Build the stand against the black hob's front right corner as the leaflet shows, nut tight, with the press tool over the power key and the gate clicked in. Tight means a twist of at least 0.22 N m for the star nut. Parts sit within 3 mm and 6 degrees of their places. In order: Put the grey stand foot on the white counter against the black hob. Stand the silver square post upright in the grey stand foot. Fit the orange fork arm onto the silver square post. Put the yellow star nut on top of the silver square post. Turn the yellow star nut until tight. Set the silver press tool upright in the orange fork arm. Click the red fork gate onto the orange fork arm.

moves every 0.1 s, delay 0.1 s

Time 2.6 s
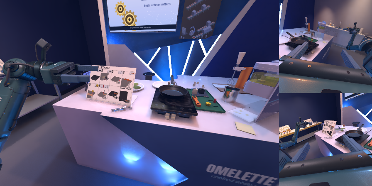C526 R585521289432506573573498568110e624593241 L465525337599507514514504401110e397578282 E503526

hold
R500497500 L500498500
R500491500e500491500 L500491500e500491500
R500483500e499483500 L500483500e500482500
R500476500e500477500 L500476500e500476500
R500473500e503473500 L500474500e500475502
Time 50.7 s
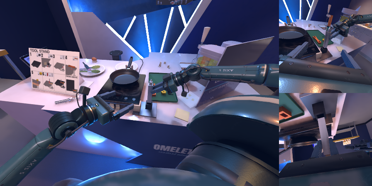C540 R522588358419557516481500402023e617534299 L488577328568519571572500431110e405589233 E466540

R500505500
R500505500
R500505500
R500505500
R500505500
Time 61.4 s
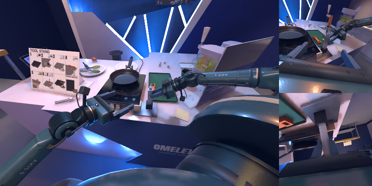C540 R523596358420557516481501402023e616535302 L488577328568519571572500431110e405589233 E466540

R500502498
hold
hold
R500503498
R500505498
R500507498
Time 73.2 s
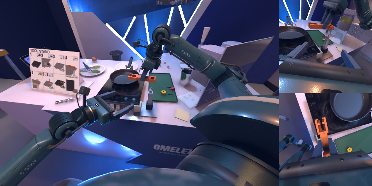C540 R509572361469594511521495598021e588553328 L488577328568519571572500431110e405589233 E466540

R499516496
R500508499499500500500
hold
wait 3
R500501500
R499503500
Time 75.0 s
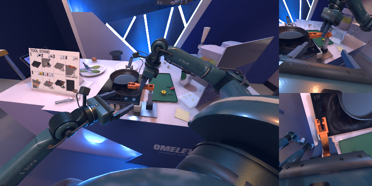C540 R507583359467594506518500598021e590557326 L488577328568519571572500431110e405589233 E466540

R500505500
R500505500
R499506499
R499506500
R499506500
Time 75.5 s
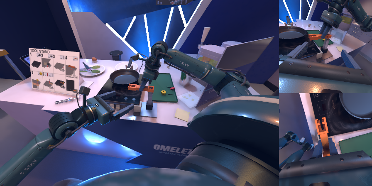C540 R507586359467594506518500598021e590557326 L488577328568519571572500431110e405589233 E466540

R499506500
R499506500
R499505499
R499504499
hold
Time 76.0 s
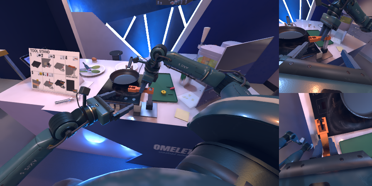C540 R507588359467594506518500598021e591558326 L488577328568519571572500431110e405589233 E466540

hold
hold
hold
R500500500500500500500
hold
hold
hold
R500500500500500500515
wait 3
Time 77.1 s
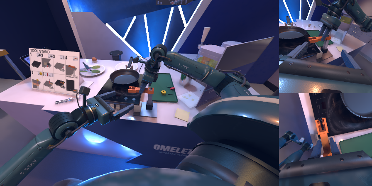C540 R508588359467594506518499598032e591558326 L488577328568519571572500431110e405589233 E466540

hold
hold
R504489499
R507478499
R508474499
R507477499
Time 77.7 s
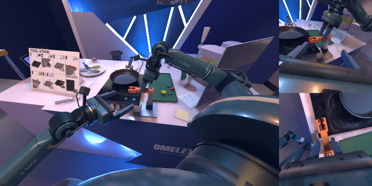C540 R509584359467594507518499598036e591556326 L488577328568519571572500431110e405589233 E466540

R505486499
hold
R500500500
hold
hold
hold
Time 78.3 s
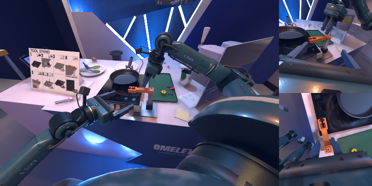C540 R511578359467594506518500598036e592554326 L488577328568519571572500431110e405589233 E466540

R500498500 L500498500
R500492500e501491500 L500492500e500492500
R500484500e501483500 L500483500e500483500
R500476500e500478500 L500476500e500478500
R500473500e499478501 L500474500e500477502
R500475500e499479501 L500476500e500478501
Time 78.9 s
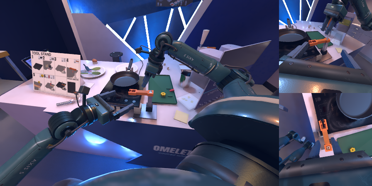C540 R511577358467594506518500598036e592554326 L488576328568519571572500431110e405589234 E466540

R500480500e500480500 L500479500e500479500
R500481500e501479499 L500480500e500480499
R500482500e502479499 L500482500e500480499
R500487500e502481498 L500487500e500482498
R500495500
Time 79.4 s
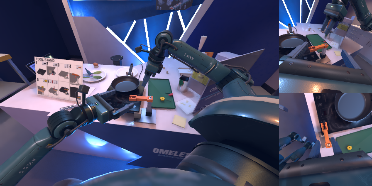C540 R511576359467594506518500598036e591554326 L488576328568519571572500431110e405589234 E466540

hold
hold
hold
hold
R504505507506498499500
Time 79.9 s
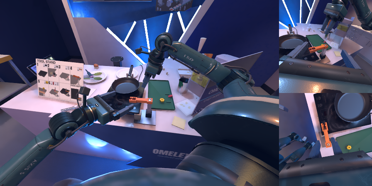C540 R511578359467594506518500598036e592554326 L488577328568519571572500431110e405589233 E466540

R509511515513497497500
R516519524520494494500
R521525532524492491506
R527533536523489488500
R531538537520487486514
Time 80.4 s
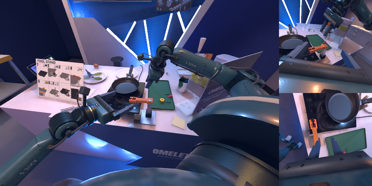C540 R517585368474592529508472596037e597553322 L488577328568519571572500431110e405589233 E466540

R534544534513486484500
R535548530505485484506
R536552526494485485500
R536553522486485486500
R533550517479487489500
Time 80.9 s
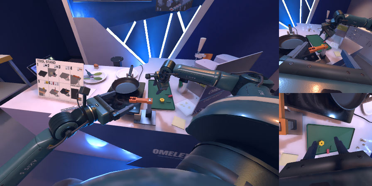C540 R536609386490592539473460588056e600555319 L488577328568519571572500431110e405589233 E466540

R529544513476489491500
R521532508479492494500
R513521504485494497500
R506510501492497499500
R502503500
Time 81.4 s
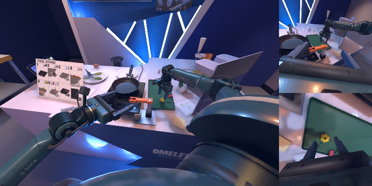C540 R549629392499600503454497589056e587564326 L488577328568520571572500431110e405589233 E466540

hold
hold
hold
R501507500
R502515501
R501519501
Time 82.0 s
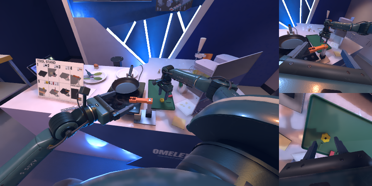C540 R550631392499600500453499588056e585565327 L488577328568519571572500431110e405589233 E466540

R501519501
R500517500
R500514500
R500508500
hold
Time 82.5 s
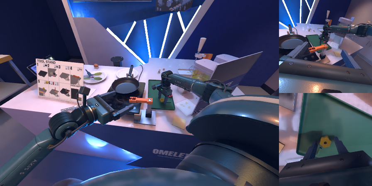C540 R550640392500600500453500588056e583569327 L488577328568519571572500431110e405589233 E466540

R500500500
R500500500500501500500
hold
hold
hold
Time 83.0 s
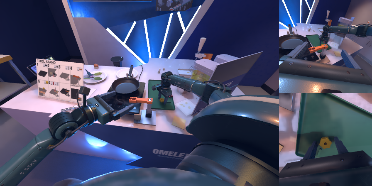C540 R550641392500600500454500589056e582569326 L488577328568519571572500431110e405589233 E466540

R499500500500500500460
R499500500500500500460
R500500500500500500460
R500500500500500500460
R500500500500500500463
hold
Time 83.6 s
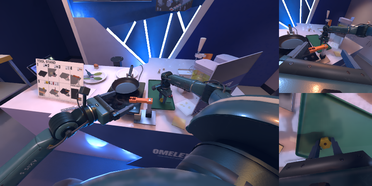C540 R550641392500600500454500589035e582569327 L488577328568519571572500431110e405589233 E466540

R500498500
R500490500
R500480500501499500500
R497472497501497500500
R494467491500493500500
R486464482499486500500
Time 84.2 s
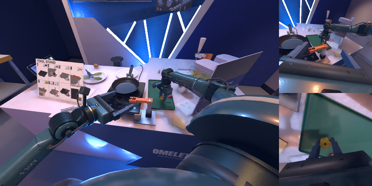C540 R550634392500600501452499588035e585566326 L488577328568519571572500431110e405589233 E466540

R479462474500479500500
R474461468500475500500
R473462465499473500500
R472462465499473500500
R472462465500473500500
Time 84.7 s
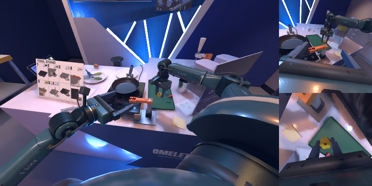C540 R538614378499600501423499564035e592559325 L488577328568519571572500431110e405589233 E466540

R472461465500472500500
R473464467500473499500
R476475471499477499500
R481488477499482500500
R488502486499489500500
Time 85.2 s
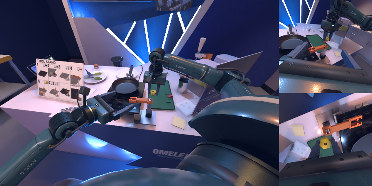C540 R524596360500600501402500522035e590556327 L488577328568519571572500431110e405589233 E466540

R495512494
R499511499
R500504500500500501500
hold
hold
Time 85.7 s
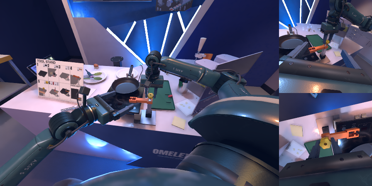C540 R521599356500600500401500512035e589557327 L488577328568519571572500431110e405589233 E466540

hold
R500501501
R500503502
R500505502
R500506502
R500506501
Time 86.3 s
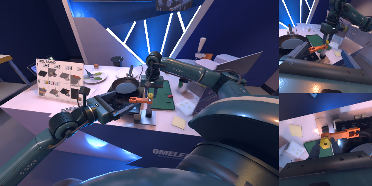C540 R521600357500600500401500512035e589558327 L488577328568519571572500431110e405589233 E466540

R500505501
R499505501
R499506500
R500506500
hold
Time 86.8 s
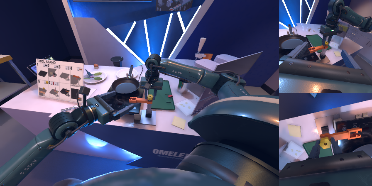C540 R521603357500600500401500512035e588558327 L488577328568519571572500431110e405589233 E466540

R500500500
hold
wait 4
R500500500500523500500
R500500500500545500500
R500500500500554500500
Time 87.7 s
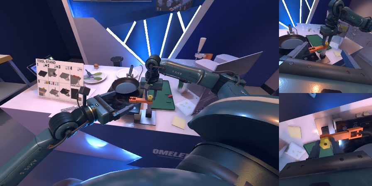C540 R521603357500600500403500524035e588559327 L488577328568519571572500431110e405589233 E466540

R500500500500556500500
R500501500500556500500
R500502500500555500500
R500503501500555500500
R500503501500556500500
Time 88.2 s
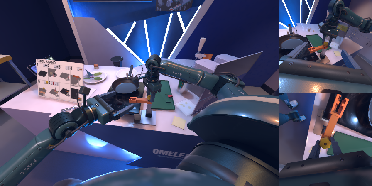C540 R521603357499600500468499595035e588560326 L488577328568519571572500431110e405589233 E466540

R500503501500555500500
R500504501500555500500
R500504501500556500500
R500504501499556500500
R500504501499555500500
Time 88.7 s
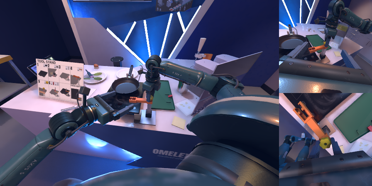C540 R521603357499600501565500576035e588562326 L488577328568519571572500431110e405589234 E466540

R500504501499556500500
R500504502499557500500
R500504502499556500500
R500504502499555500500
R501504502499556500500
